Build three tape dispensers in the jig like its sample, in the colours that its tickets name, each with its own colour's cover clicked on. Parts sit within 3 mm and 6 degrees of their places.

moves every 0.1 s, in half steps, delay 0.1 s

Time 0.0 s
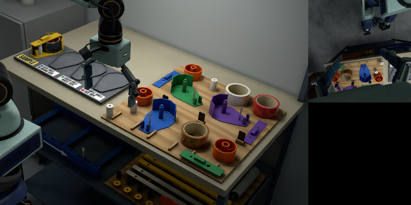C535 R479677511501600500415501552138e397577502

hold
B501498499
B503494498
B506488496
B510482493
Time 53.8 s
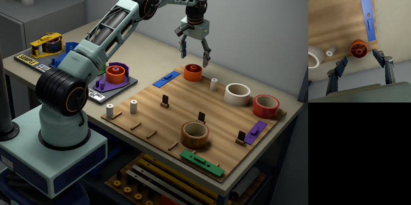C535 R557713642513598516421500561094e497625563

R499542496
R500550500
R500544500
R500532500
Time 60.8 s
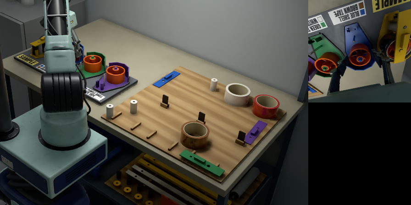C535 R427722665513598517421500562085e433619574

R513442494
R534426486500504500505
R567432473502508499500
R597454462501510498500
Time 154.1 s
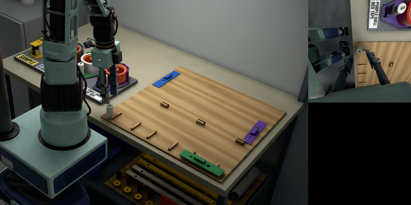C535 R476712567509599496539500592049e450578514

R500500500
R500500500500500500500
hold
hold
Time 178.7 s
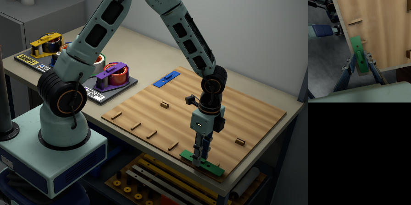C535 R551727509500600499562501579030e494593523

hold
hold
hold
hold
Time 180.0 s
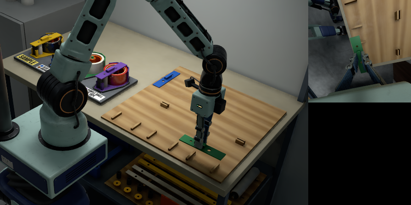C535 R549711512500600499558501582013e481586520

R424474592500468500500
R423490595499466502500
R423496595501466504500
R421500597501466504500
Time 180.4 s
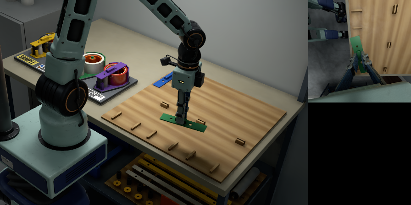C535 R533704531501600498538501593013e466580515

R423498596502468501500
R421498597502468501500
R421498597502466501500
R423500596501466502500
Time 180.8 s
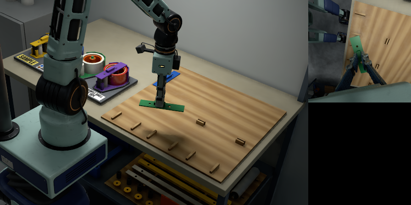C535 R517704553500600499514501599013e460579515

R425498594501468502500
R423498595502468501500
R421498597502466501500
R425500596502466501500
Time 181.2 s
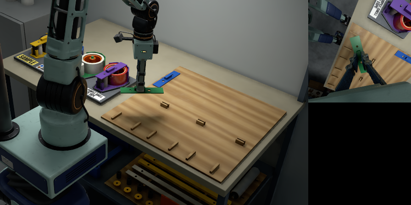C535 R500703574500600498488502599013e457580520

R425500596502466501500
R423498596502468501500
R423498596502468501500
R423500595501466502500
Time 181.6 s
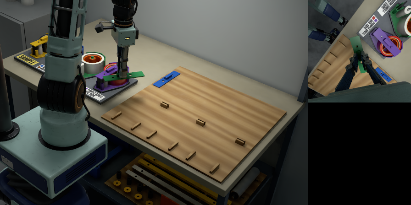C535 R483703595500600499464501593013e455583530

R423500596501466502500
R425498594502468501500
R428500591502470501500
R432504584502470501500
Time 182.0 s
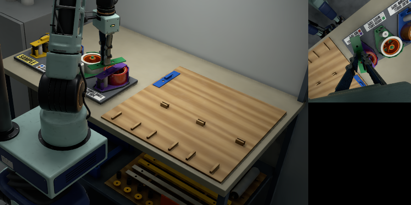C535 R467703616500600498442501581013e453588543

R435510581502472501500
R442518575502474501500
R448526565502478501500
R466530543502486501500
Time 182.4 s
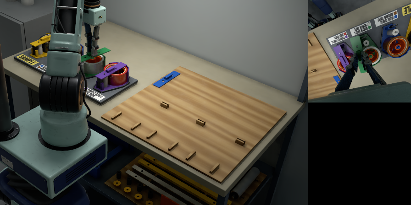C535 R453705634500600499426501567013e450597556

R485526519502494499500
R495516505
hold
hold
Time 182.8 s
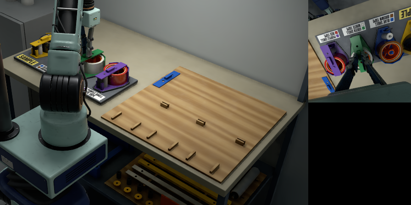C535 R448710640500600499421501562013e448602561

hold
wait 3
R500502500
R500508500
R500512500
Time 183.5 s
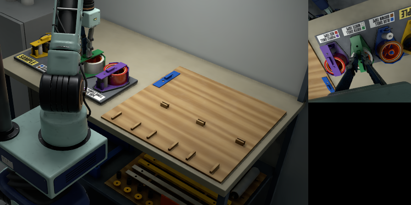C535 R448710640500600500421500562013e448602561

R500512500
R500510500
R500510500
hold
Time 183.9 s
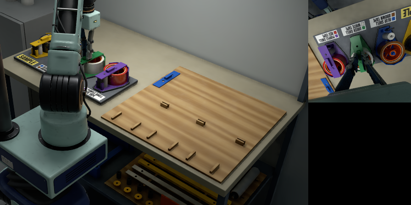C535 R448713640500600499421500562013e448603562

hold
hold
R500510500
R500518500
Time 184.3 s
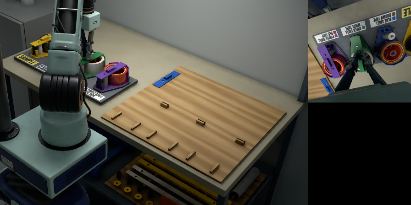C535 R448713640500600500421500562013e448603562

R500524500
R500524500
R500526500
R500524500
R500518500
R500510500
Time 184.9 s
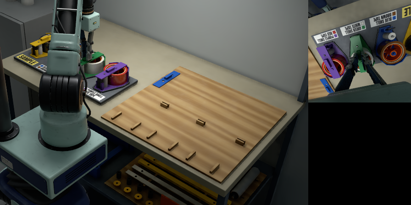C535 R448714640501600501422500562013e448603563

R500504500
R500500500
hold
R500500500
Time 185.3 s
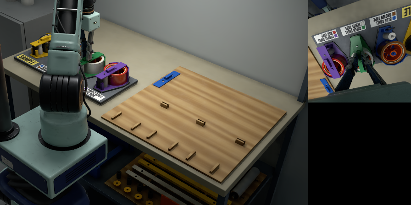C535 R448714640501600500422500562013e448603562

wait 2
R500504500
R500508500498500501515
R500508500498500501511
hold
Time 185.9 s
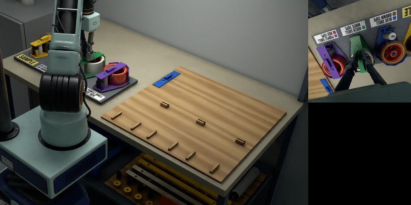C535 R448715640501600500422501562020e448603563

hold
hold
hold
hold
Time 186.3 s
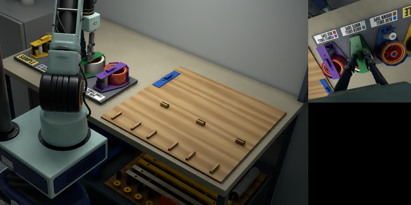C535 R448714640500600499422501562026e448603563

hold
hold
R502488499500502500500
R510472499500506500504
R537456500500520500500
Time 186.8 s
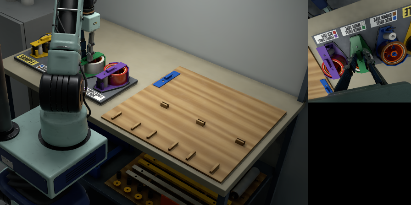C535 R448714640500600499422501562024e448603563

R568452499500536500507
R594466501498550501500
R610482498498558501505
R614498499500560500500
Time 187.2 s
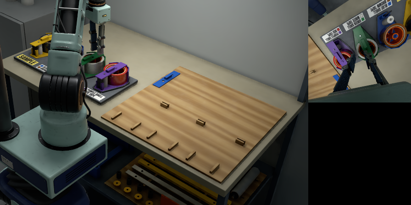C535 R461705639500600499440501580032e452601560

R616502498500562500505
R614504499499562498500
R616506498499562498505
R613504497499560498500
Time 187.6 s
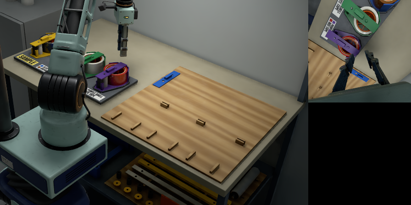C535 R486704639499600499482501598042e460604562

R615504497499560498504
R614508499501562498500
R612512500501560498504
R605518497500556500500
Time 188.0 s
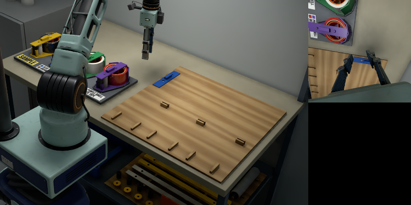C535 R511705638499600499528501596051e469611566

R589526500500548500500
R560530500501532498500
R529526500501516498500
R508514500
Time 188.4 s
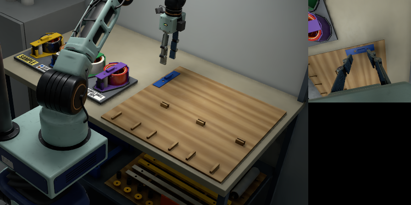C535 R530711638499600499560501580055e479621570

R502506499501500498504
hold
R500498500500500500500
R500500500500500500497
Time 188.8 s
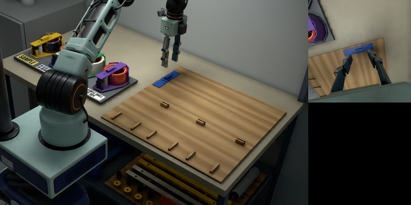C535 R531713637500600500561500579059e479621570

hold
hold
hold
hold
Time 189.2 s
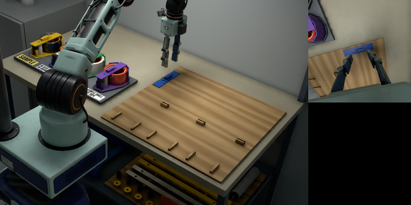C535 R531713637500600500561500579056e479621570

hold
R500516500
R500534500
R500556500
R500568500
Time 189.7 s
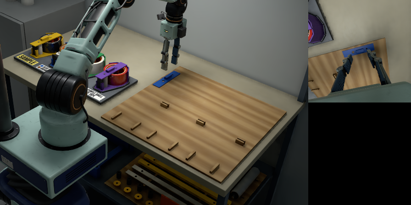C535 R531717638500600500561500579056e479622571

R500558500
R500538500
R500518500
hold
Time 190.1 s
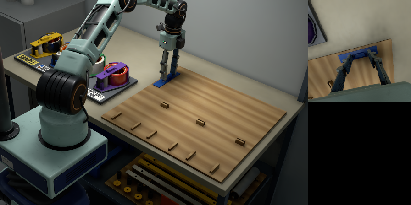C535 R531728638500600500561500579056e481627573

R500500500
R500498500500500500460
R500500500500500500460
R500500500500500500460
R500500500500500500460
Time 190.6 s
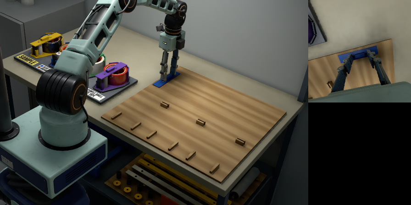C535 R531729638500600500561500579049e481627573

R500500500500500500462
hold
hold
hold
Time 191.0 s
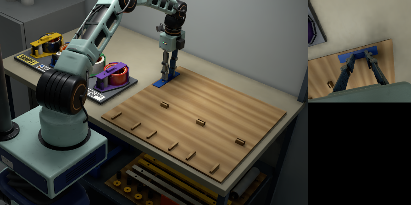C535 R531729637500600500561500579037e481627573

R500486500
R500468500
R500438500
R496414501500496500500
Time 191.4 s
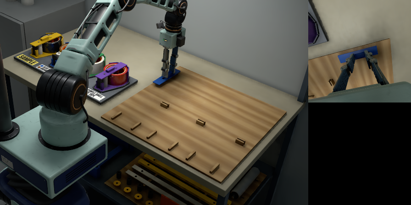C535 R531724637500600500561500579037e480626573

R474408505500478500500
R449420510498458501500
R433446513498446501500
R427472514498440501500e463474494
